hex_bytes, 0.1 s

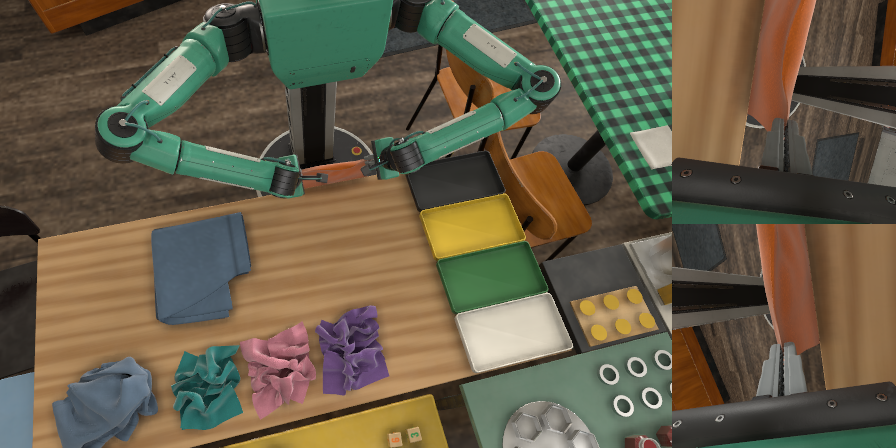R -72 1161 680, 12 81 57, 20 54 -82, 3. L 137 1161 731, -38 81 45, -21 -55 81, 3. Base. Camera 1293, 3 91 41, 100 -3 0

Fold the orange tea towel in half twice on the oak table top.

8088997DC800800800F8780E7687EC800800800F86800800800
